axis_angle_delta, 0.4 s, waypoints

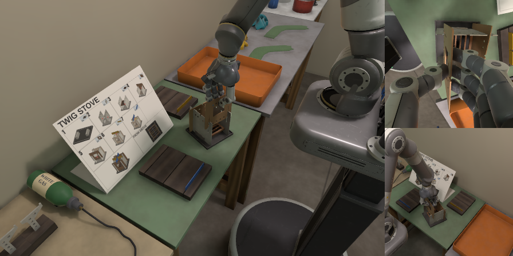R 446 17 204, 10 -3 -99, 92 -38 10, 0, tips 0 -11 175, 30 8 178, 0 9 178, -30 9 177. Base. Camera 118 760 810, 38 -63 -68, -86 -51 -1

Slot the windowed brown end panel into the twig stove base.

position: -0.1 0.1 -4.9; rotation: 0.20 0.91 0.36 0.1; thumb: 0.0 2.1 -1.1; index: 0.0 -1.3 -0.6; middle: 0.0 -1.3 -0.6; ring: 0.0 -1.1 -0.5
base: 0.0 0.0 0.0
